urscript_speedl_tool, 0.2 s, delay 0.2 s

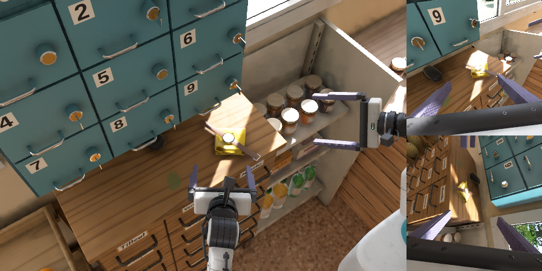R 316 932 676, -86 37 35, -11 -81 57, 128. L 36 931 510, 3 53 85, 100 0 -3, 128. Camera 1074, -1 83 56, 100 1 0

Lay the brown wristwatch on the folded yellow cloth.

halt
